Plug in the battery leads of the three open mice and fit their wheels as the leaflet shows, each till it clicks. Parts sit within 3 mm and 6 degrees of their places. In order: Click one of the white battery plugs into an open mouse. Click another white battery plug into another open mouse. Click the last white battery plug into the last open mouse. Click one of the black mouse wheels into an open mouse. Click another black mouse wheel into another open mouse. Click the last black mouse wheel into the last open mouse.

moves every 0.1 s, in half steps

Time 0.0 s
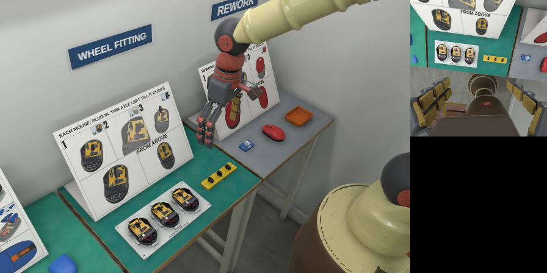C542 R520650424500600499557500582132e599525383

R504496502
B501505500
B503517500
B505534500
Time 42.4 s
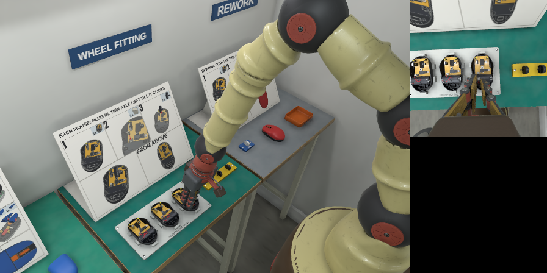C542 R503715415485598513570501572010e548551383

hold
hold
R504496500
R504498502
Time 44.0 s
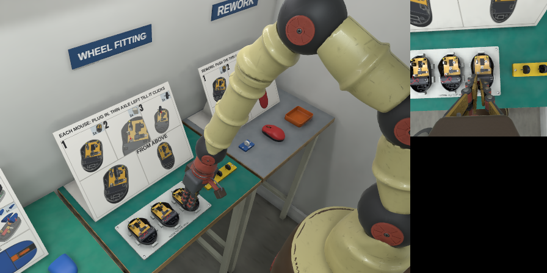C542 R503717415485598513570501571005e548552384

hold
hold
hold
R503496503498500495500
R500492504491500490500
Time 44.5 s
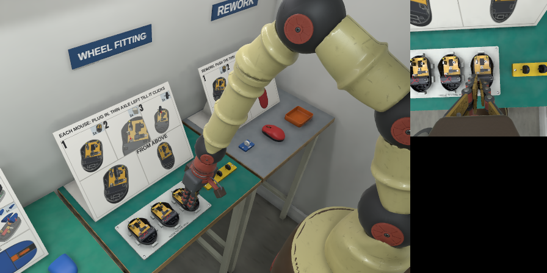C542 R504716415487598512570500572004e547551384

R500492506486502486500
R495494507483500482500
R496494505480500479500
R496494505477500478500
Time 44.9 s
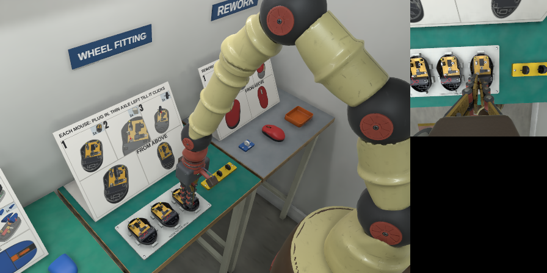C542 R503715416499600500570500571003e542551390

R496496505474500474500
R493498508474500474500
R492498510474500474500
R494498509474500474500
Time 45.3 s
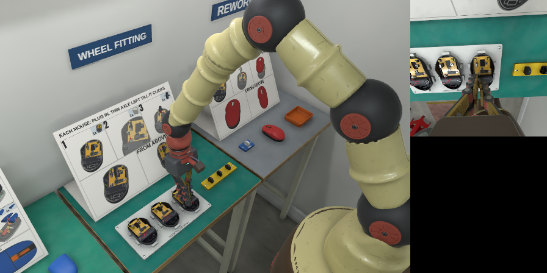C542 R501715418517597482570501571003e536558396

R495496507474500474500
R495498507476500475500
R495502507476500475500
R498504504479500478500
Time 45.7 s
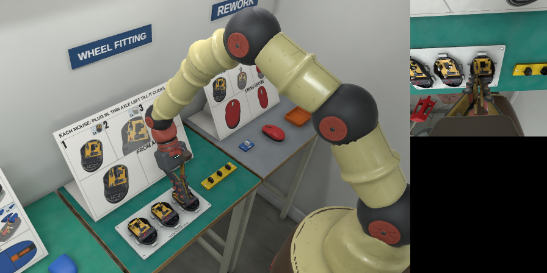C542 R499715419534588466570501571003e529569403

R499502502
hold
hold
hold
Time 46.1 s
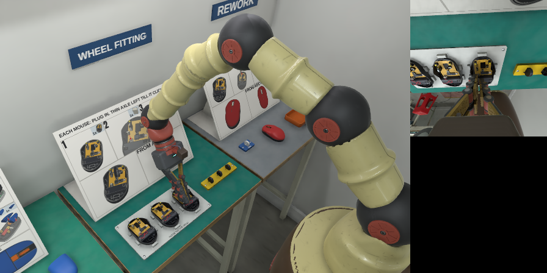C542 R499716419536586463570501571002e527573405

hold
hold
R502500501
hold
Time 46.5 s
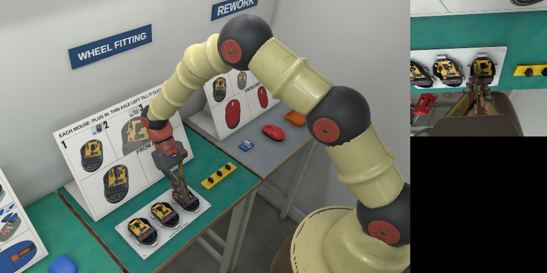C542 R499716419536586463570501571002e527574405

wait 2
R503498499500498500500
R501500498500496500500
hold
R500500500500498500504
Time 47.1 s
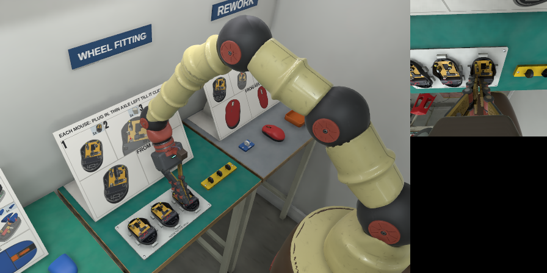C542 R499717419537586464569501572002e526574405

R502498501
R503496499502500501500
R505492498509500510500
R508488497518500520500
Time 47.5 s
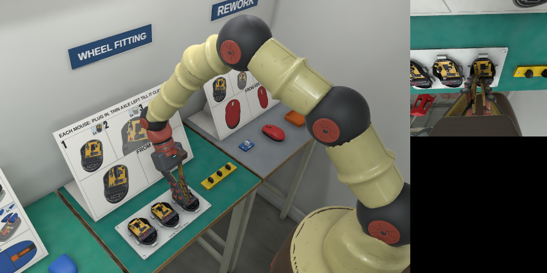C542 R499717419536587466569500572010e527572404

R510486496524500527500
R511490494524500527500
R509498495524500525500
R506500496523500522500
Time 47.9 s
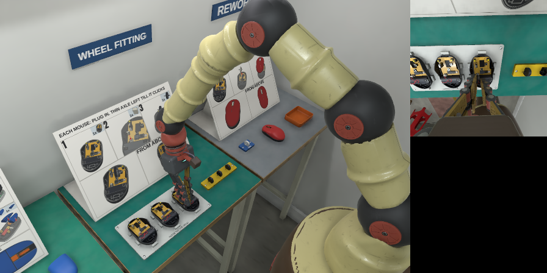C542 R501716418519596481569501573010e534560398

R505498498516500515500
hold
hold
hold
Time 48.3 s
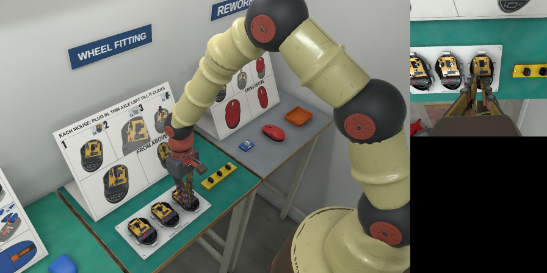C542 R501716418513598488569500573010e537557395

hold
hold
R503494499
R503494499
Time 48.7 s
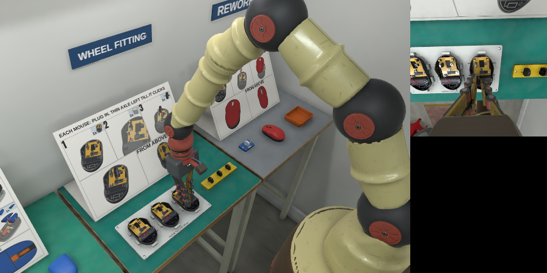C542 R501716418513598487569500573010e537557395

hold
hold
hold
hold
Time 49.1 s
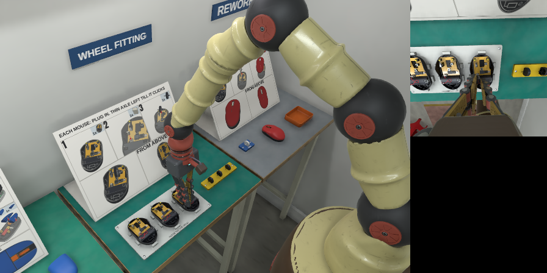C542 R501715418513598487569500573010e537557395

hold
hold
hold
hold
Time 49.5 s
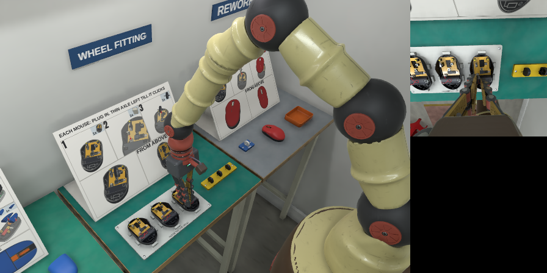C542 R501715418513598487569500573010e537557395

hold
hold
hold
hold
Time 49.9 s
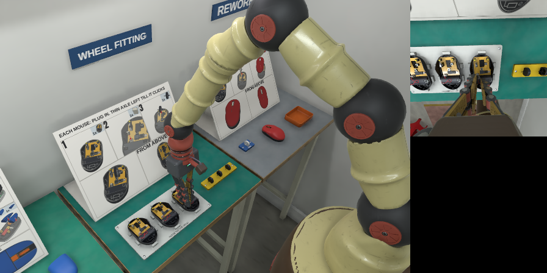C542 R501715418513598487569500573010e537557395

hold
hold
hold
hold
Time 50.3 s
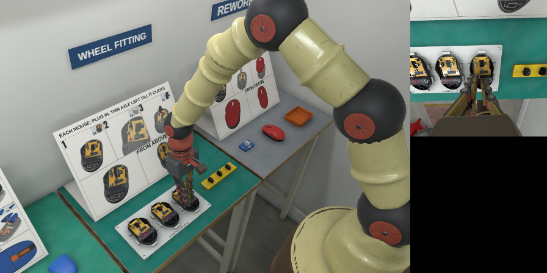C542 R501715418513598487569500573010e537557395

hold
hold
hold
hold
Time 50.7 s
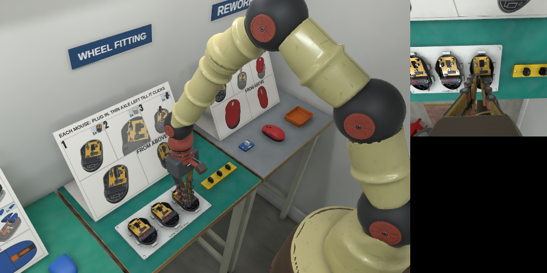C542 R501715418513598487569500573010e537557395

hold
hold
hold
hold
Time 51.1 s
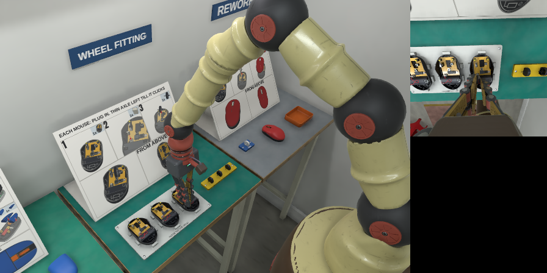C542 R501715418513598487569500573010e537557395

hold
hold
hold
hold
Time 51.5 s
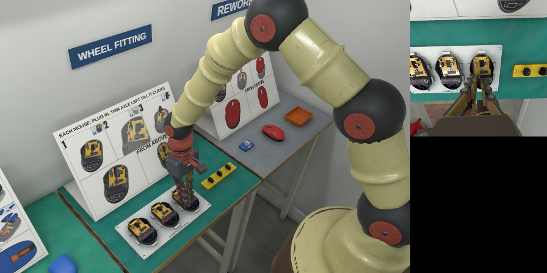C542 R501715418513598487569500573010e537557395

hold
hold
hold
hold
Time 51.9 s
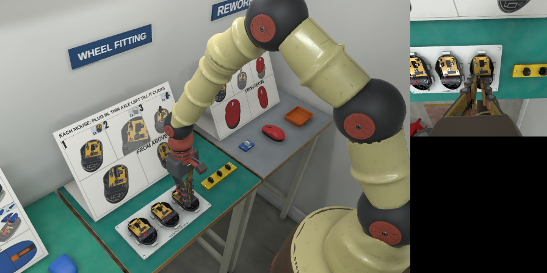C542 R501715418513598487569500573010e537557395

hold
hold
hold
R504498502497490501500
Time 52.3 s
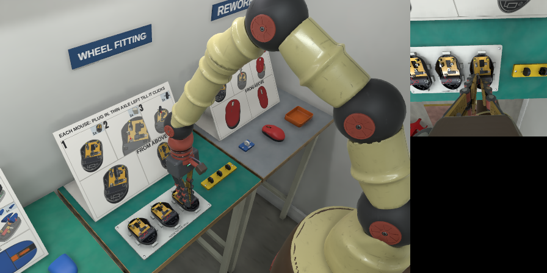C542 R501715418513598487569500573010e537557395

R504498502494480500500
R503498503492474499500
R503496503492472499500
R503498503491472501500
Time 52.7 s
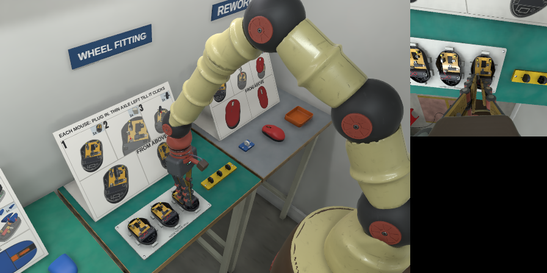C542 R501716418515598485556504582010e536558396

R504498502492474499500
R504502502496484500500
R503504499
R505504498
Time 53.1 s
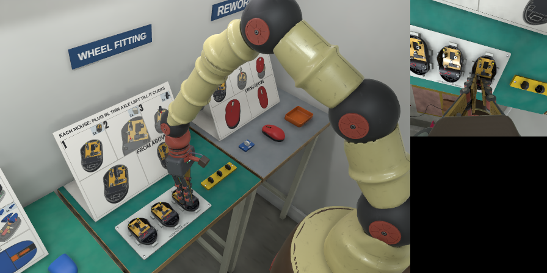C542 R502716418517597483546507589010e535559397

R503500499500500500500
hold
hold
hold
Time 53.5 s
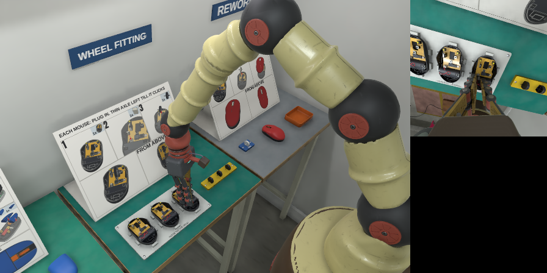C542 R502716418517597483546507589010e535560397

hold
R503498499500500500495
R503498499500500500495
R503498499500500500495
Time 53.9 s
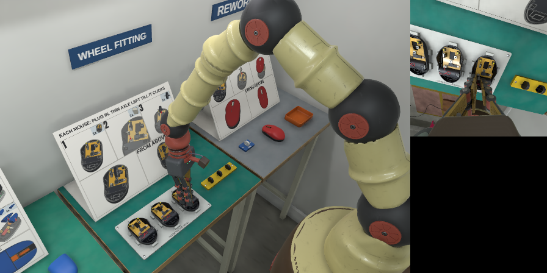C542 R502716418518597483546507589010e535560397

hold
hold
hold
hold
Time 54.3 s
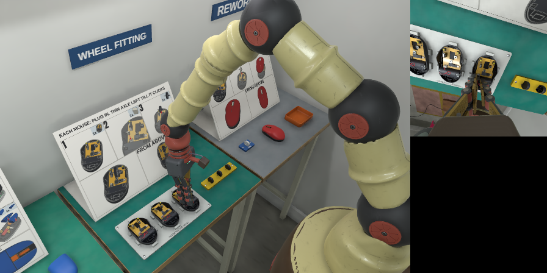C542 R502717418518597483546507589006e535560397

hold
R501494503497502497500
R498490504490504487500
R496488505487508480500
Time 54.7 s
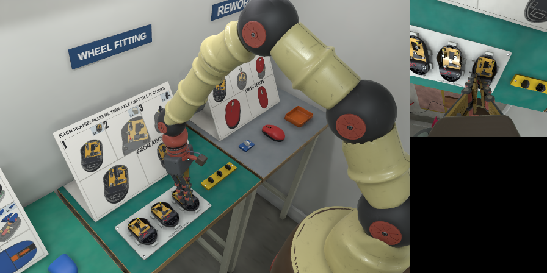C542 R501716418522595479548508587006e534561398

R494492504487514478500
R494496504492520477500
R495498502492522477500
R496498500493520475500
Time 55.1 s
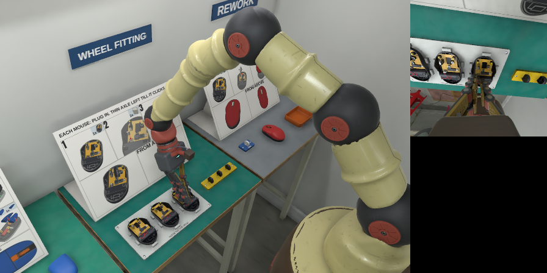C542 R500715419534589469560505580005e529568402

R496498500492520477500
R497500501492516482500
hold
R503498499499502497500
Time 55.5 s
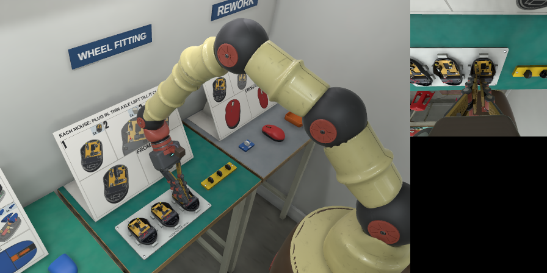C542 R499716419540584463567501574005e525576405

hold
R503496499
hold
hold
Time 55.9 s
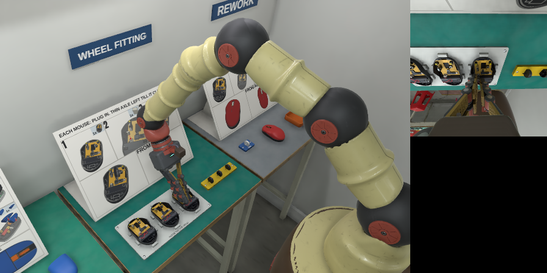C542 R499715419540584463567501574005e525576405

R502500501497494503500
R502502501496490505500
R504504502497492503500
R502504501
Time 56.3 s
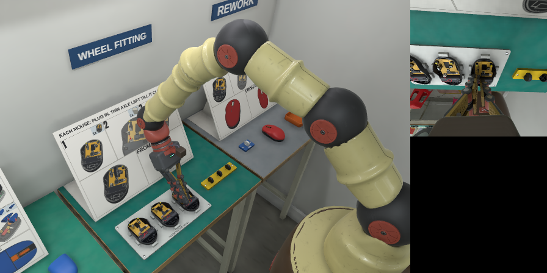C542 R499716419540584463564503577005e525576405

R504502500
R505500498
R506500496
R505500498
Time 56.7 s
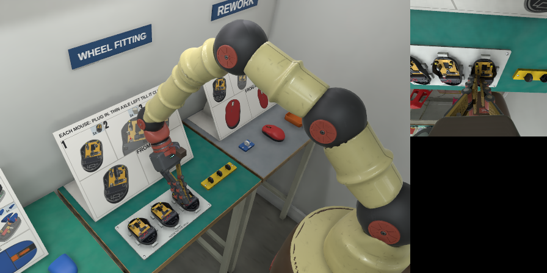C542 R499717419540584463564504577005e525577405

hold
hold
R499500502506506507500
R496500505514510514500
R495500507518508518500
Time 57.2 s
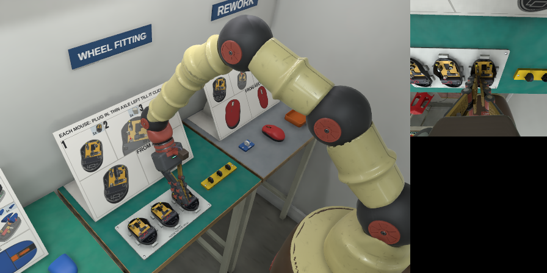C542 R499717419534588466567503575006e527574405

R498500506518504518500
R495500507
hold
hold
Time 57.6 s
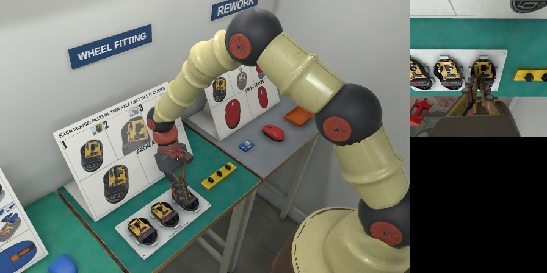C542 R498717420529591471567502574006e529569402

R496498505501500503504
hold
R501492503508500507500
R507484499516500515500
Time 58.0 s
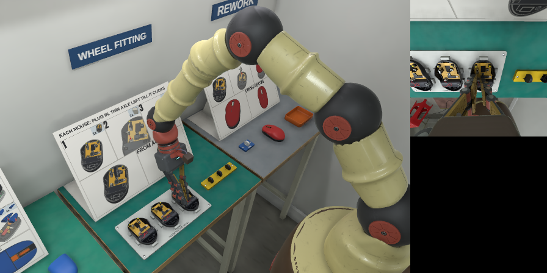C542 R498717420526593474567502574010e530568402

R516478498521500522500
R523478501523500524500
R521488506520500519500
R513500505
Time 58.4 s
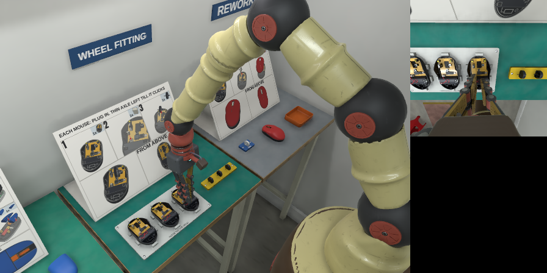C542 R502714420513598488567501574010e538557396

R503510503
R500512500
R503508499
R503502499
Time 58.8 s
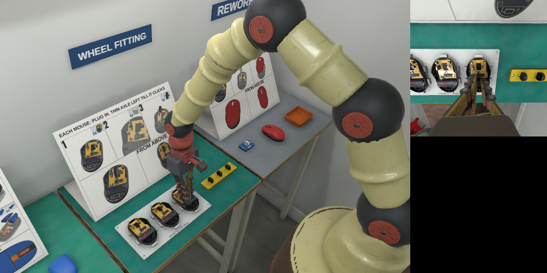C542 R501717421513598488567501574010e537558397

hold
R502500501
R501500503
hold
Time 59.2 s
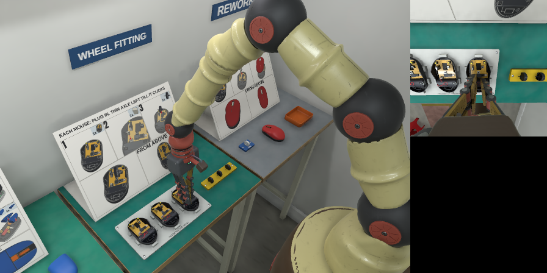C542 R501717421513598488567501574010e537558397

hold
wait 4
R502480501
R503462499501500503500
R503456497509504510500
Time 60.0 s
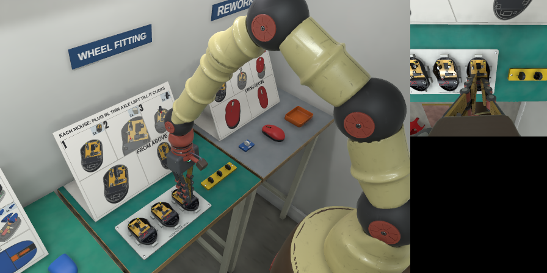C542 R501714421512599488567501574010e538556396

R512468498517506518508
R523480512518506518500
R537486532514504514500
R549492559508502507500
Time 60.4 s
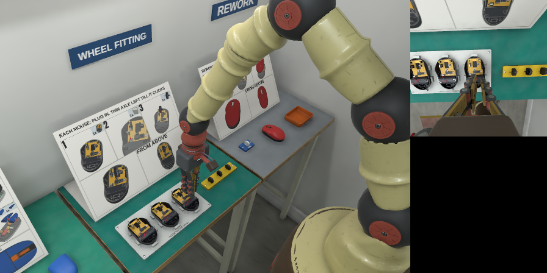C542 R505709423501600498569500572010e546549392

R559496578
R566498583
R564502576500500500500
R552512558
